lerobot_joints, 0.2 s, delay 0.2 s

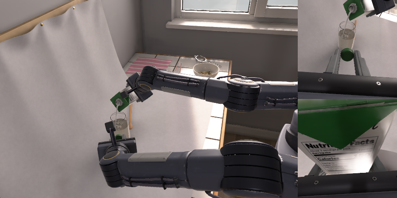R joints -36 88 -90 45 38 52 120, 762 -181 168, 52 -49 -70, 67 -27 69, 67. L joints 14 54 11 62 44 52 78, 700 119 190, 40 -81 -44, -90 -44 0, 26. Torso joints 504. Camera 393 630 769, 28 -76 -58, -95 -31 -5
{"right_j1.pos": -35.7, "right_j2.pos": 87.6, "right_j3.pos": -89.7, "right_j4.pos": 45.1, "right_j5.pos": 37.6, "right_j6.pos": 51.8, "right_j7.pos": 119.9, "right_grip.pos": 61, "left_j1.pos": 13.8, "left_j2.pos": 54.1, "left_j3.pos": 11.2, "left_j4.pos": 61.9, "left_j5.pos": 43.5, "left_j6.pos": 51.5, "left_j7.pos": 78.1, "left_grip.pos": 24, "t1.pos": 504.4}

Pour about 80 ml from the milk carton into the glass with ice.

{"right_j1.pos": -35.7, "right_j2.pos": 84.4, "right_j3.pos": -84.4, "right_j4.pos": 49.1, "right_j5.pos": 46.4, "right_j6.pos": 47.5, "right_j7.pos": 117.2, "right_grip.pos": 50, "left_j1.pos": 13.9, "left_j2.pos": 54.2, "left_j3.pos": 11.3, "left_j4.pos": 61.9, "left_j5.pos": 43.6, "left_j6.pos": 51.4, "left_j7.pos": 78.0, "left_grip.pos": 12, "t1.pos": 505.6}
